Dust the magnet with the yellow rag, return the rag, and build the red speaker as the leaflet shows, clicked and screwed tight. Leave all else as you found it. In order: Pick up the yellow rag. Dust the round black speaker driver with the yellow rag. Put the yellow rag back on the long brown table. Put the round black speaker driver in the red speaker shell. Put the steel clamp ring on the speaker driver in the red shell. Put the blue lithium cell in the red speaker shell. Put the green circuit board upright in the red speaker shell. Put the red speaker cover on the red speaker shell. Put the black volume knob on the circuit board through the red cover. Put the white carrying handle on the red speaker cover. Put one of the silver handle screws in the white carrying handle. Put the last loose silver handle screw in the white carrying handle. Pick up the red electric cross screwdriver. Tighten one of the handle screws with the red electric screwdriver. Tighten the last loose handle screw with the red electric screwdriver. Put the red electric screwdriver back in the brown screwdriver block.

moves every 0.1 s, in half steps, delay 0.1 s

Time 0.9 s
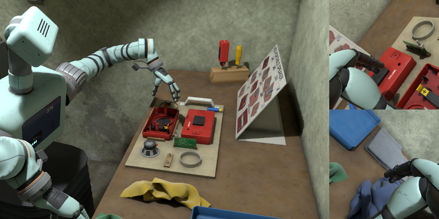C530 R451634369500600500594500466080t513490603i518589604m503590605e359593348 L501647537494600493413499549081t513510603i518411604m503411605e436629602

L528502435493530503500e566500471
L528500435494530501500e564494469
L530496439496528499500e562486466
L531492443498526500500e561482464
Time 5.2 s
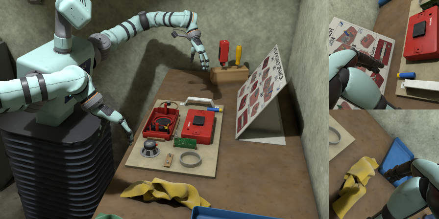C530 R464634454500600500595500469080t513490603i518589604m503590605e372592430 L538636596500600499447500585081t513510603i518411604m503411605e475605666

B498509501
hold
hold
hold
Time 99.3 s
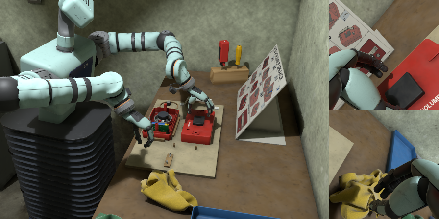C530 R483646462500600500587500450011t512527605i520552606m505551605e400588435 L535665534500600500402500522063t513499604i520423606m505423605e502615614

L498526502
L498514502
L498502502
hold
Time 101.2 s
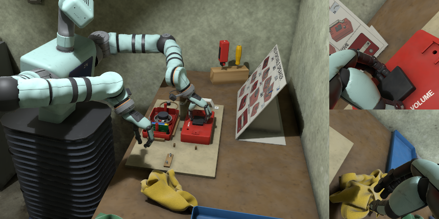C530 R483646462500600500587500450011t512527605i520552606m505551605e400588435 L535671534500600500402500522040t513487604i520435606m505435605e502618614

Lt501481496i499509498m500511497
L498492502
L498470502
L499444504
L497422503
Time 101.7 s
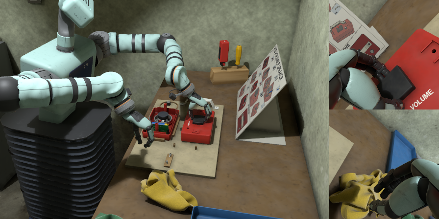C530 R483646462500600500587500450011t512527605i520552606m505551605e400588435 L535669534500600500402500522039t513486604i520435605m506435605e502617614

L491410502
L464418507
L433438514
L409464521
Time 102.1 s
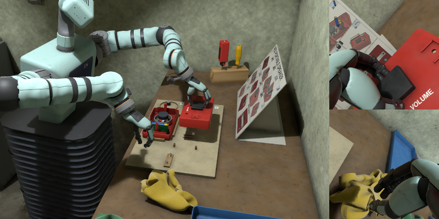C530 R483646462500600500587500450011t512527605i520552606m505551605e400588435 L532652535500600500402500522039t513486604i520435605m506435605e501607616

L395486522
L391496522
L395500522
L417514517
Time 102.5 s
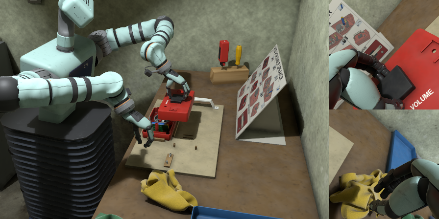C530 R483646463500600500587500450011t512527605i520552606m505551605e400588435 L510647539501600499402501522039t513486604i520435605m506435605e500598619

L442530512
L470538508
L491536504
L497522503
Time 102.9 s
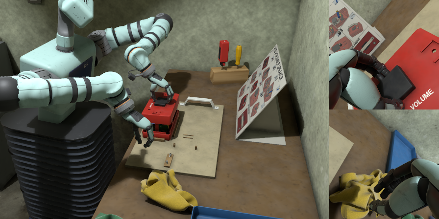C530 R483646462500600500587500450011t512527605i520552606m505551605e400588435 L497653541501600500402501522039t513486604i520435605m506435605e499596616

hold
hold
hold
hold
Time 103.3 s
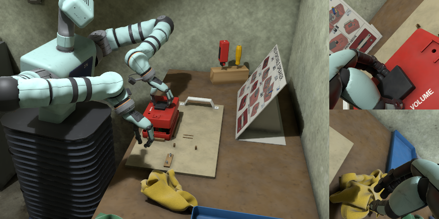C530 R483646462500600500587500450011t512527605i520552606m505551605e400588435 L497657542500600500402500522039t513486604i520435605m506435605e500598616

L500500502
L500502502502500500500
L500504502
L500504502
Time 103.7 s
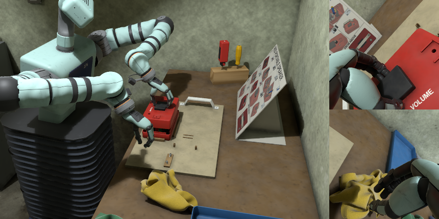C530 R483646462500600500587500450011t512527605i520552606m505551605e400588435 L497657542500600501402500522039t513486604i520435605m506435605e500598615

L499504504500500498500
L499504504502500498500
L498504502
L498504502
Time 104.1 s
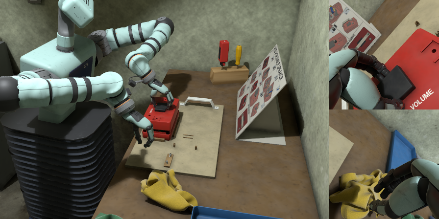C530 R483646462500600500587500450011t512527605i520552606m505551605e400588435 L497659542500600502402500522039t513486604i520435605m506435605e500599615

L499506504
L499506504
L498506502
L498506502
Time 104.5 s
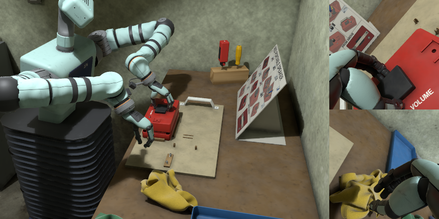C530 R483646462500600500587500450011t512527605i520552606m505551605e400588435 L497661542500600502402500522039t513486604i520435605m506435605e500601615

L500506502
L498506502
L498506502
L500504502
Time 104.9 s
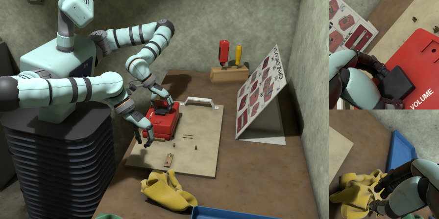C530 R483646462500600500587500450011t512527605i520552606m505551605e400588435 L497663542500600502402500522039t513486604i520435605m506435605e501602614

hold
L499498504
hold
hold
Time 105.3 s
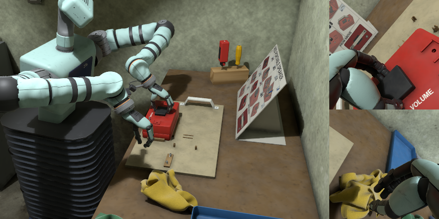C530 R483646462500600500587500450011t512527605i520552606m505551605e400588435 L497664542500600502402500522039t513487604i520435605m506435605e501602614

hold
L498498502
L498496502
hold
L498496500
hold
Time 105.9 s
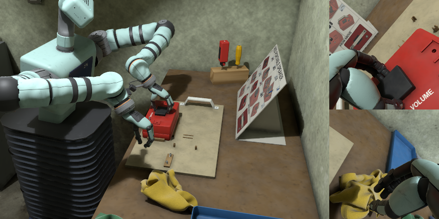C530 R483646462500600500587500450011t512527605i520552606m505551605e400588435 L497664542500600502402500522039t513487604i520435605m506435605e501602614

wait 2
L497498503t501490499i500504500m499505499
Lt499500500i500501500m500501500
Lt500501500i500499500m500499500
L500498502t500501500i500498500m500499500
Lt500501500i500498500m500498500
Lt500502500i500497500m500497500
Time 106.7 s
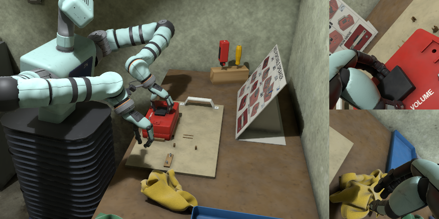C530 R483646462500600500587500450011t512527605i520552606m505551605e400588435 L497664542500600502402500522043t513489604i520433605m506434605e501602614

Lt500505500i500495500m500495500
hold
Lt500503500
Lt500501500
